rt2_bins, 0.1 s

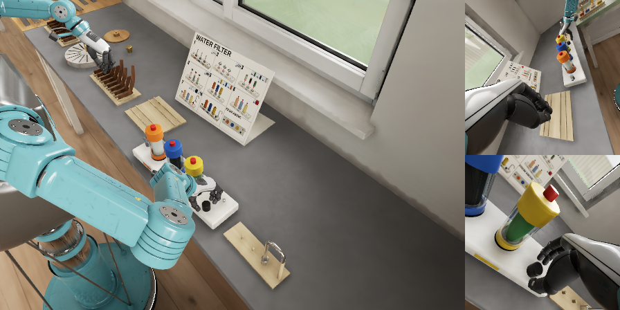R 401 -289 66, -1 -7 -100, 100 -5 0, 40, tips 15 19 124, 24 74 125, 6 75 126. L 405 317 247, -1 0 -100, -58 82 1, 0, tips 15 -43 123, 24 -50 125, 6 -51 124. Base. Camera 70 -820 948, 44 53 -73, 77 -64 0

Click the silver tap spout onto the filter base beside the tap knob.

0 129 123 141 125 128 128 149 128 128 128 128 128 128 128 128 128 128 128 128 128 128 128 255 128 128 128 128 128 128 128 128 128 128 128 128
